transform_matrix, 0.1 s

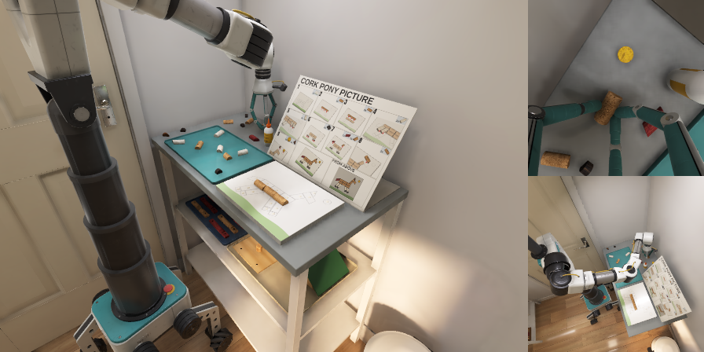R 651 -24 32, 1 0 -100, -100 3 -1, 12, tips 0 -29 199, 4 1 200, -4 1 200. Base. Camera -179 -805 532, 61 57 -55, 68 -73 0
matrix: -0.034 -0.999 0.005 0.651 -0.999 0.034 0.001 -0.024 -0.002 -0.005 -1.000 0.032; gripper: 0.012; thumb: 0.000 -0.029 0.199; index: 0.004 0.001 0.200; middle: -0.004 0.001 0.200
base: 0.000 0.000 0.000

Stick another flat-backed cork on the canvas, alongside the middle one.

matrix: -0.040 -0.999 0.000 0.581 -0.999 0.040 0.004 -0.031 -0.004 0.001 -1.000 0.060; gripper: 0.009; thumb: 0.000 -0.026 0.198; index: -0.003 -0.002 0.197; middle: 0.004 -0.002 0.197
